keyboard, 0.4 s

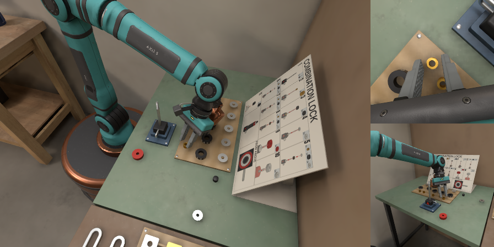R 4 617 424, -33 91 -26, -61 0 79, 29. Camera 655, 0 78 63, 100 0 0

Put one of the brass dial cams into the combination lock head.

> d1 f9 s1
